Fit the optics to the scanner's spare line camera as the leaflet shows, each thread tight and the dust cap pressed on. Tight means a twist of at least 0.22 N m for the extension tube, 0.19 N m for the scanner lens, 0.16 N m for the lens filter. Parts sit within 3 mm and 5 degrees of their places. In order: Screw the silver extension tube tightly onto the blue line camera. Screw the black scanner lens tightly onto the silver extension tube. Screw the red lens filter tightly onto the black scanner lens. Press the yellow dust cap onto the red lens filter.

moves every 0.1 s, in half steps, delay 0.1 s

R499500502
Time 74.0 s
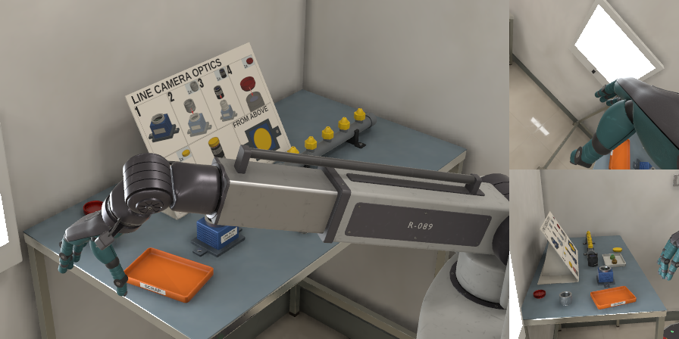C531 R429709519500600500414500550093t515490622i521603619m504605623r487605619l472601598e478666516

hold
Ri501500500r500493502l500498501
Ri502500500m501500500r500464501l501481507
Rm502500500r501442485l504457503
Rm502500500r503439464l509440482
Ri501500500r504461462l509452467
Rr503484472l507474470
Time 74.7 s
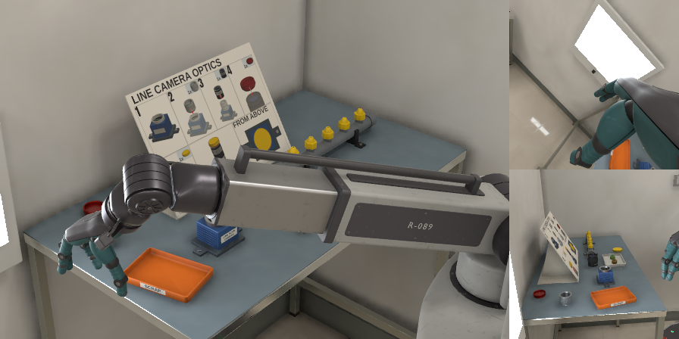C531 R429709519500600500414500550093t515490622i523603619m505605623r487558615l474571605e478666516

Rl503492484
Rl502498495
R499500513r500499498l501500498
R496502526r500500498
R492506541t500504501i500499501m500498501r500500498l500500499
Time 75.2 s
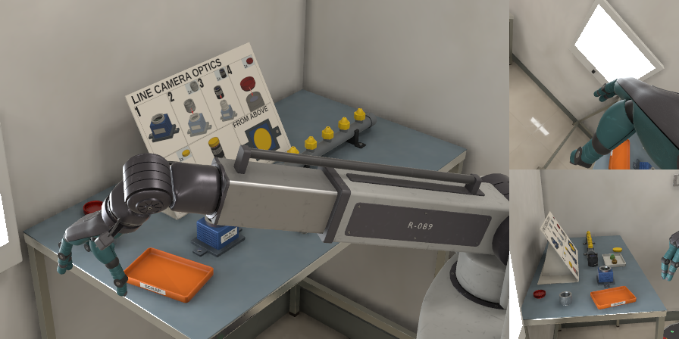C531 R429709520500600500414500550093t515490622i524603619m506605623r491532580l482532572e478666517

R488510557t500509502i500497501m500496501r500499496l501499497
R487512576t500501500i500499500m500499500r500500499l501500500
R485514591t500507501i500497501m500497500r500499498l501500499
R483514600t500497499i500501500m500501499r500500501l500501502
R481514602t500502500i500499500m500499500l500500501
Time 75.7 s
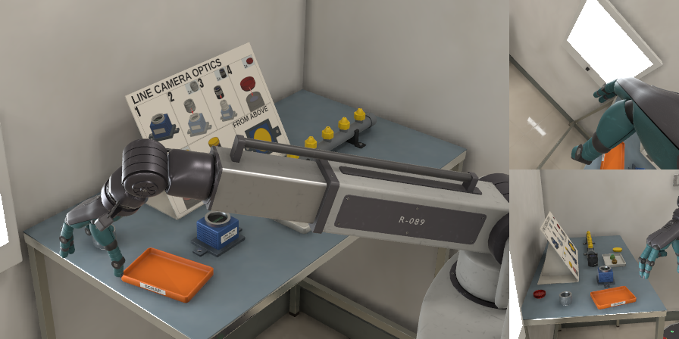C531 R426712537500600500414500550092t515495623i524601620m506602623r492531577l482532570e475669531

R481516600t500511501i500495502m500494501r500500497l501500498
R482516598t500498500i500501500m501500500r499500500l501500501
R484516597t500505500i500498500m500496500r500500499l501500500
R484514597t500494498i500501500m500502499r500500502l500501502
R484514597t500497499
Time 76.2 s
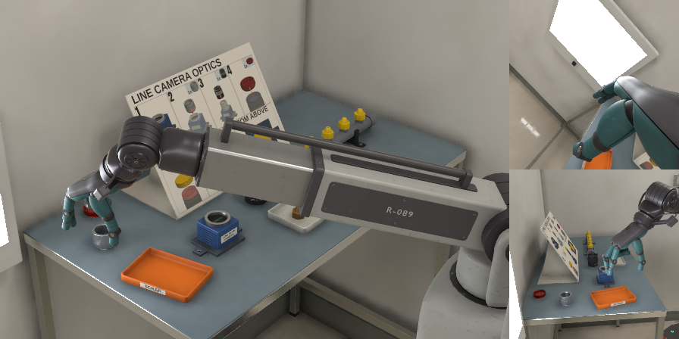C531 R421717564500600500414500550086t515499624i524600620m507600624r491531577l482532570e471672554

R483516600t500511500i500492502m500492500r500500498l501500499
R481518600t500503500i500501500m500498500r500500499l501500500
R481516600t501516500i500495501m500492500r500499497l501499498
R482516598t500495499i500501500m500501500r500500501l500500501
R482516598i500502500
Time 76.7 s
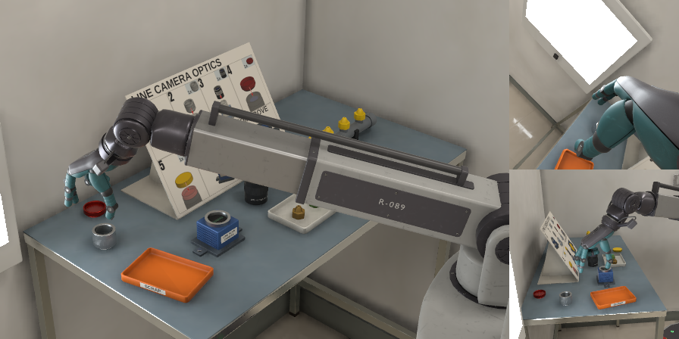C531 R416721592500600500414501550076t515505623i524597621m506595623r492531577l482532569e466676577

R485516591i500501500l500501502
R488512580i500501500
R490508563t500501500
R493504545t500506501i500498501m500498500r500500498l501500499
R497502528t500500499m500500499r500500499l501500500
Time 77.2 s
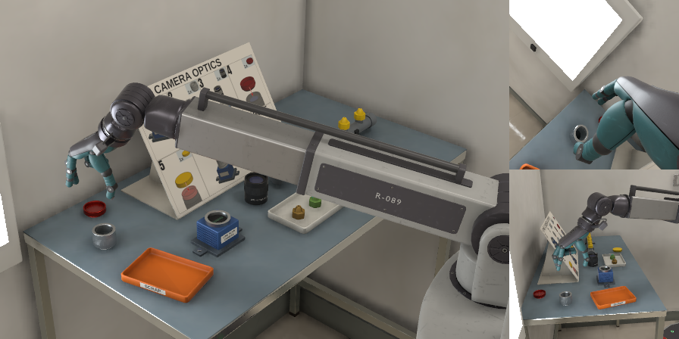C531 R412725614500600500414500550081t515500622i524597621m506596623r492531578l482532571e461679597

Rt500503500m500499500
Rt500497500m500501500l500500501
R501500502
Rt500497500
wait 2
R501498504
hold
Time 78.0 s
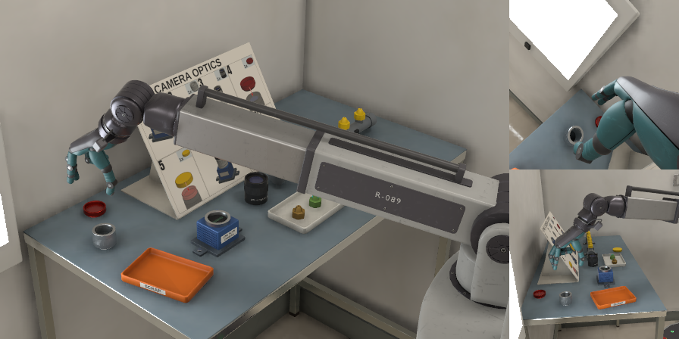C531 R411726618500600500414500550080t515500622i524595622m506595623r492531578l482532570e461679599

hold
R499502502
R499508504
R502516508
R504526514
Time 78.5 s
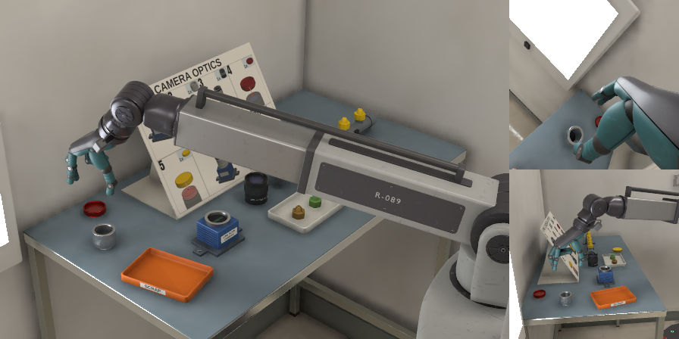C531 R411726618500600500414500550080t515500622i524595622m506595623r492531578l482532570e460680600

R503536518t500501500m500499500
R504546522t500505500i500498501m500498500r500500499l501500500
R504554524t500501500i500499500m500499500r499500500
R504558524
R504556522i500501500
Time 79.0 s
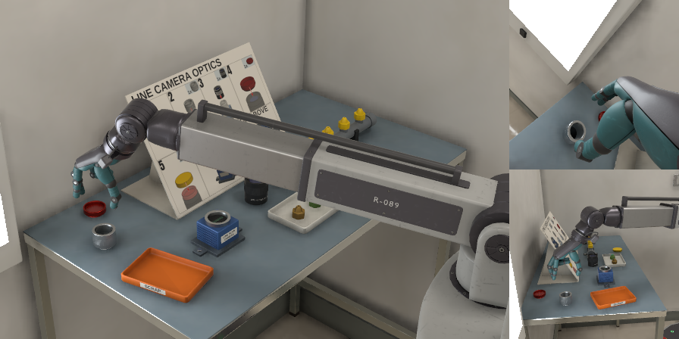C531 R412739623500600500414500550076t515502622i524593622m506594623r491531578l482532570e461690604

R504548522
R505540519
R504528514
R503520510
R502510506
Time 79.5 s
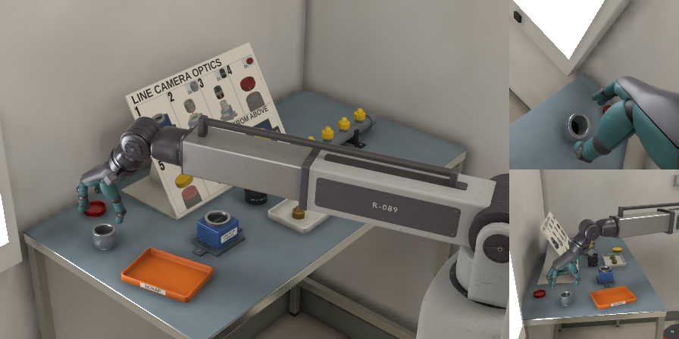C531 R413750628500600500414500550078t515501622i524594622m506594623r491531578l482532570e462700608

hold
hold
R500504500i500499500m500499500
R500512500t500501500
R501518502t500503500i500498500r501500499
R502522501t500512500i500494501m500494500r501499496l501500498
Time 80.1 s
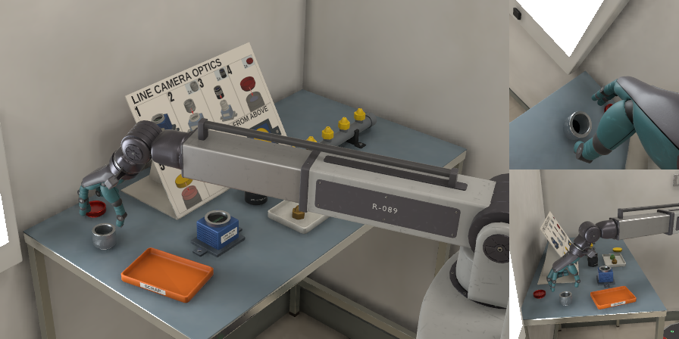C531 R413752628500600500414500550077t515501622i524593622m506594623r491531578l482532570e462702608

R502530499t500502500i500498501m500498500r500500499l500501501
R502534499t500502500i500496501m500498500l500501501
R501530502t500497500i500501500r500500501
R501526502i500499500m500499500
R501520502t500501500
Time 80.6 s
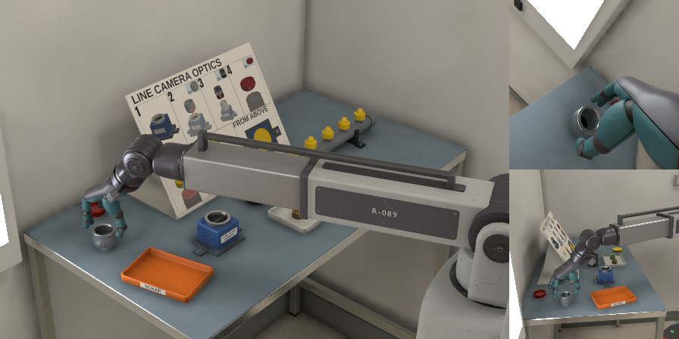C531 R413760628500600500414500550068t515506622i524589623m506590623r491531578l481532570e462709608

R500512500t500508500i500496501m500495500r500499498l501500499
Rt500500499i500501500m500499500r499500500l501500501
Ri500501500
Rt500496500r500500501l500500501
hold
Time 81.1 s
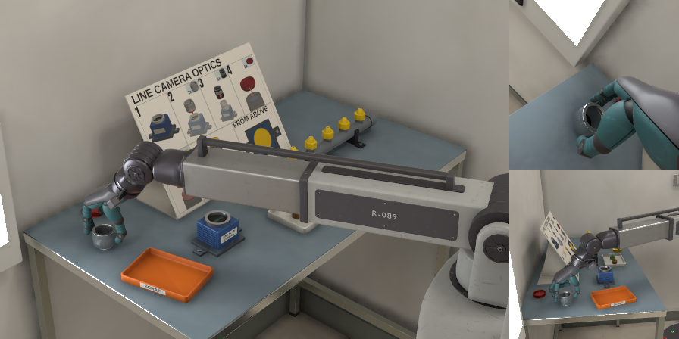C531 R413763628500600500414500550065t515508622i524588623m506588623r491531578l482532570e462712608

Rm500498500
R501500502t500503500i500497500m500495500r500500499
Rt500506500
Ri500496500m500495500
Ri500496500m500495500
Ri500495500m500495500
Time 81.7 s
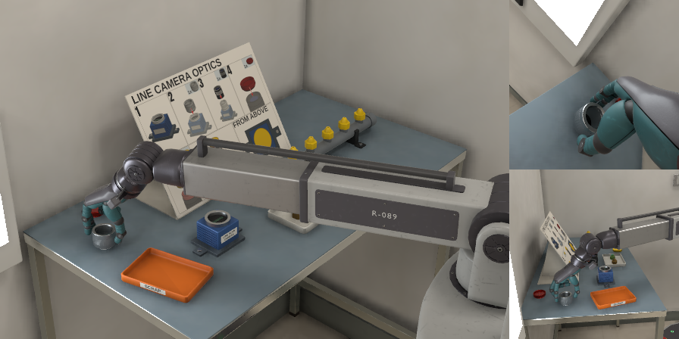C531 R413763628500600500414500550058t515511622i524585623m506583623r491531578l481532570e462712608

Rt500501500i500495500m500494500
Rt500502500i500496500m500494500
Rt500503500i500495500m500494500
Rt500504500i500495500m500500499
Rt500504500i500495500
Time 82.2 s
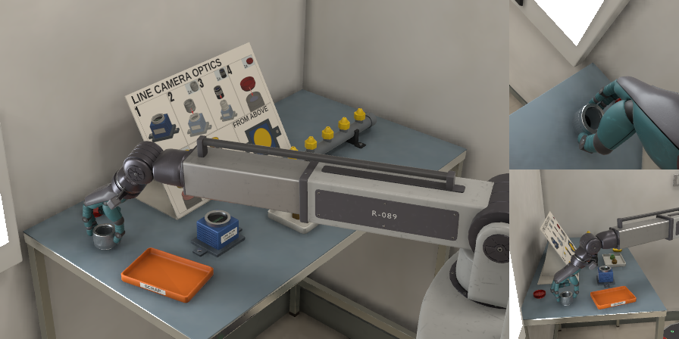C531 R413763628500600500414500550047t515514622i524578623m506575623r491531578l481532570e462712608

Rt500499500i500495500
Rt500502499i500498500m500498500
Rt501510498i499495499m500494499r500499497l501500498
Rt501518496i499493499m500491498r500499496l502499496
Rt501519496i499491499m500491498r500499496
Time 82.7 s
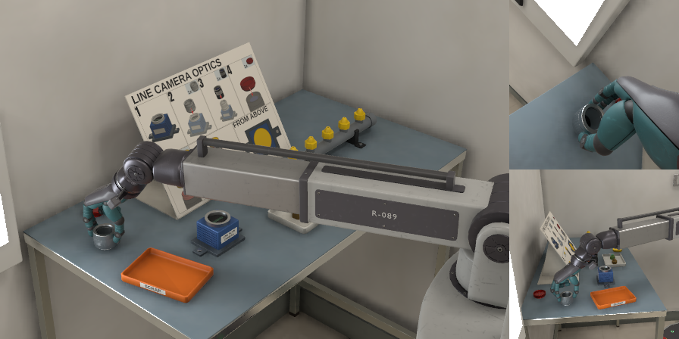C531 R413763628500600500414500550044t515515622i524575623m506575622r491531577l482532569e462712608

Rt501519496i499490499m500491498r500499496l502500496
Rm500490498r500499496l502500496
Rr500499496l501499496
Rr500499496l501499496
Rt502519496r500499496l500499496
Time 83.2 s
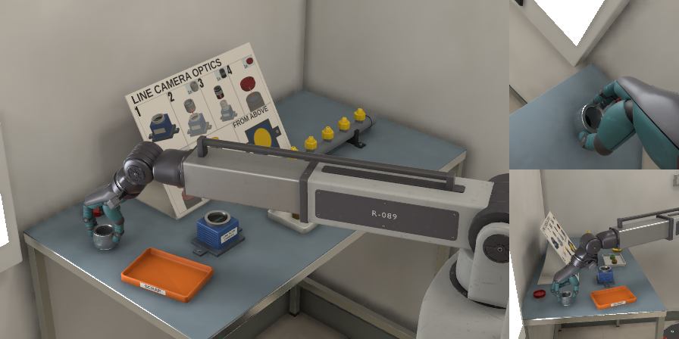C531 R413763628500600500414500550043t515516622i524574623m506574623r492529572l484531562e462712608

R501498502r500499496
R502488501r500499496l500500498
R502478501r500500496l500501498
R502464501500496500500
R504454501500494500500
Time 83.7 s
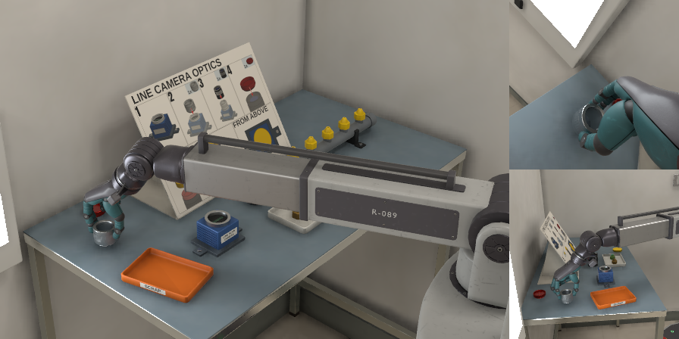C531 R414760628500600500413500550043t515516622i524574623m506574623r492528567l483531557e463710608

R515444500500488500500r500500497
R525436500500480500500
R533444501498474501500
R540456504498472501500
R542464503499472498500
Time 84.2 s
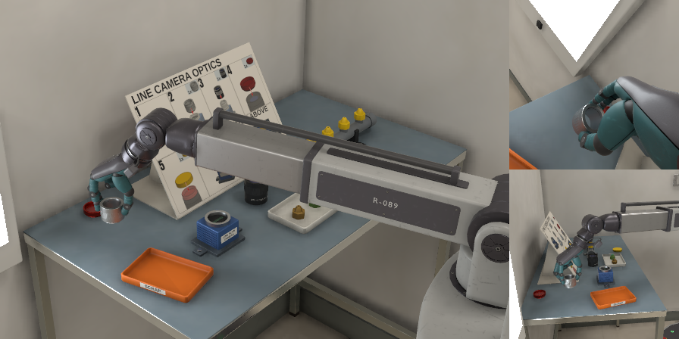C531 R420745627500600500406499534043t515516622i524574623m506574623r492528565l483531557e469697611

R544470503499472498500
R544478503500470500500
R545484505498470501500
R547490506498472499500
R547494506499472498500
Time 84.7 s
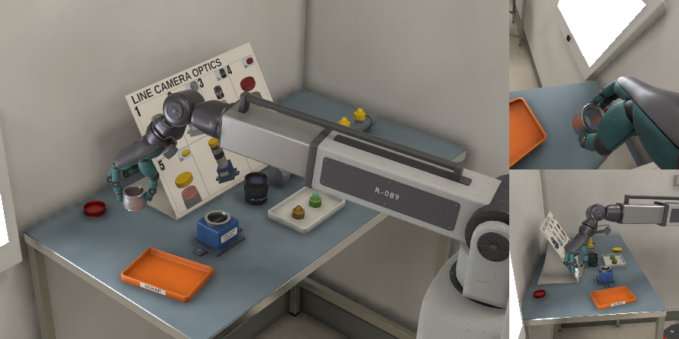C531 R432738628500600500400500507043t515516622i524574623m506574623r492528565l483531557e481691617

R549494504500470500500
R551494505498470501500
R554496509498472499500
R556496510499472498500
R558496507499472498500
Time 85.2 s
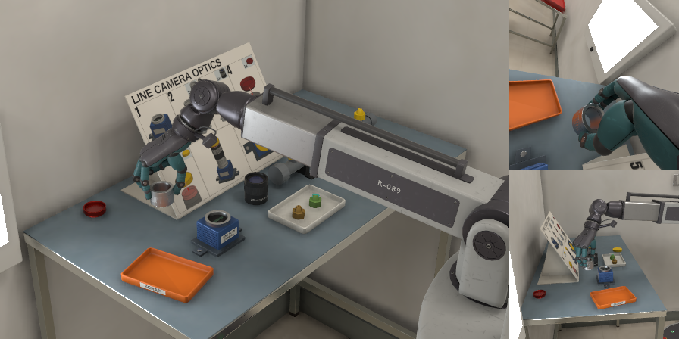C531 R446737629500600500402500479043t515516622i524574623m506574623r492528565l483531557e493690624

R558498507499472498500
R552498507499476498500
R543496507498480499500
R533498508498484499500
R522502506499488498500
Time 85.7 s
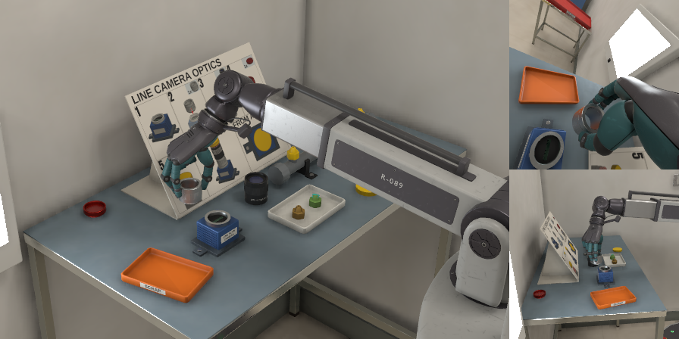C531 R461736630499600500410499457043t515516622i524574623m506574623r492528565l483531557e503689630

R512502505
hold
hold
hold
R504502499500498500500
R510504497
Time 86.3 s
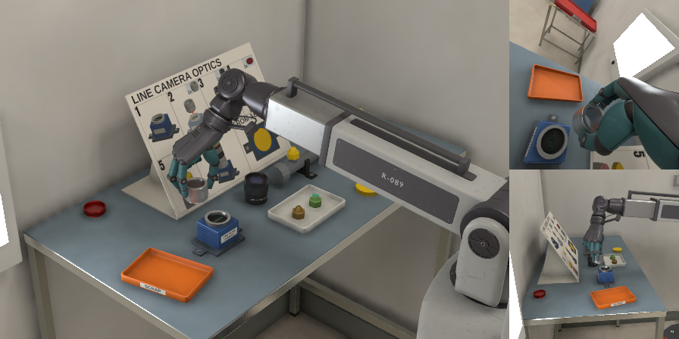C531 R463736631500600500411500453043t515516622i524574623m506574623r492528565l483531557e505689632

R516506498500496500500
R520508499500492500500
R525512500500492500500
R527516499500492500500
R527520499499492498500
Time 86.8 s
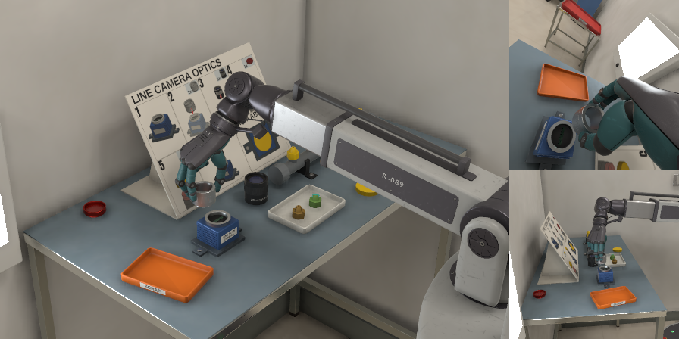C531 R468738630500600500414500449043t515516622i524574623m506574623r492528565l483531557e509691631

R523524500499492498500
R517522502500494500500
R513518503500496500500
R509514502
R504510501
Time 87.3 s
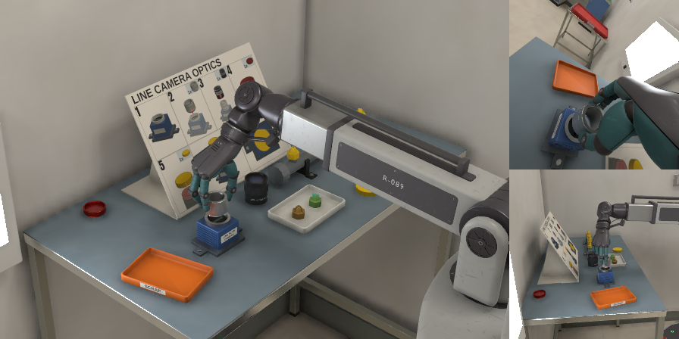C531 R473744630500600500417500444043t515516622i524574623m506574623r492528565l483531557e513696632

R501506502
hold
hold
hold
R501502502
R501504502
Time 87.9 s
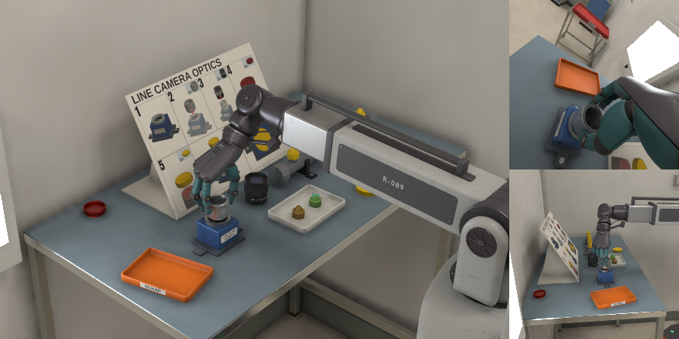C531 R474746630500600500418500443043t515516622i524574623m506574623r492528565l483531557e513697632

R499506502
R498506501
R500504500
R500504500
R499506502
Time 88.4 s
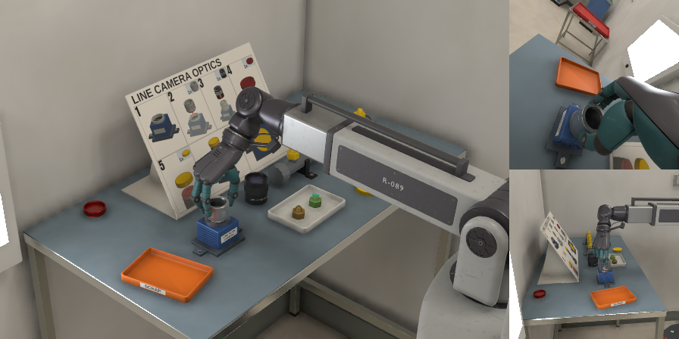C531 R474747630500600500418500443043t515516622i524574623m506574623r492528565l483531557e513698632

R499506502
hold
hold
R498504501500506500500
R498502501500512500500
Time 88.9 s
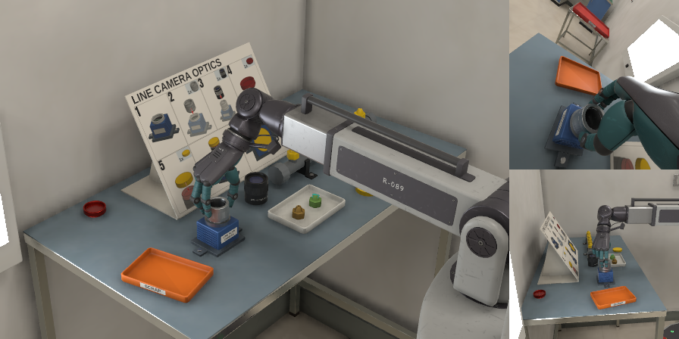C531 R474748630500600500417500444043t515516622i524573623m506574623r492528565l483531557e513699632

R498502501500516500500
R498504501499522498500
R498504501500528500500
R498504501500534500500
R498504501500536500500
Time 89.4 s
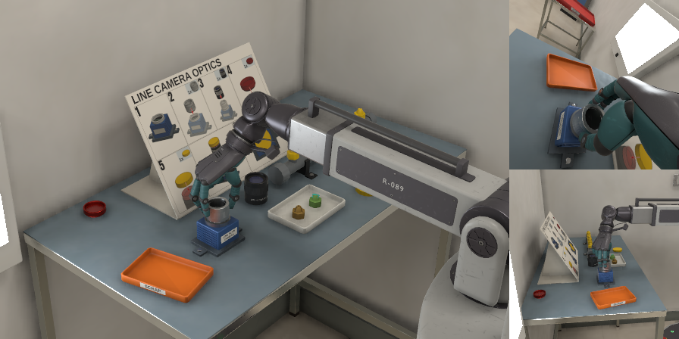C531 R474748630500600500407500462043t514516622i524573623m506574623r492528565l483531557e516699629

R498504501500536500500
R498502501500536500500
R498502501502536499500
R498504501502538499500
R498504501500538500500
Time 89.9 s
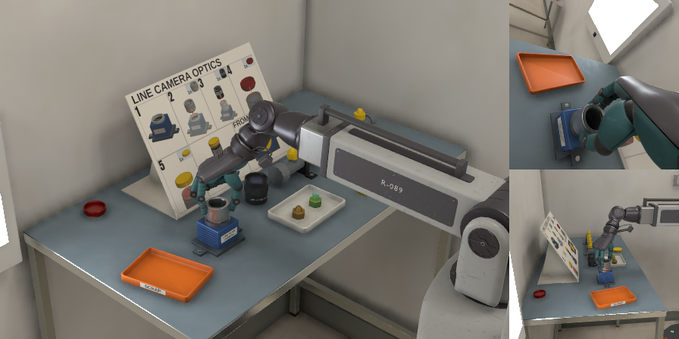C531 R474748630500600500400500496043t514516622i524573623m506574623r492528565l483531557e520699620

R498502501500536500500t504519497m500490497r500501498
R499502502500536500500
R499502502500536500500
R500502500500536500500
R500502500500536500500
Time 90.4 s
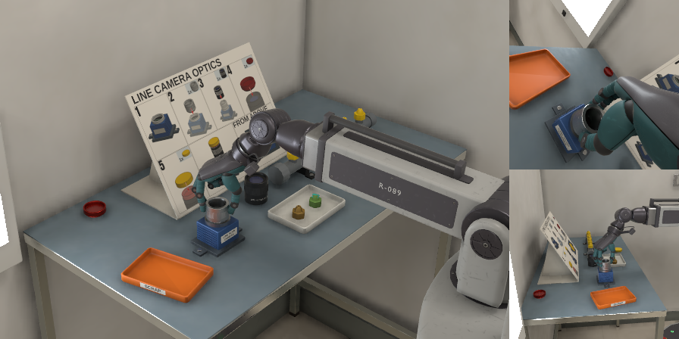C531 R474748631499600500405500530043t514516622i524573623m506574623r492529564l483531557e522699612

R498502501499536498500
R498502501501538498500
R500502500502538499500
R500502500500536500500
R500502500500536500500
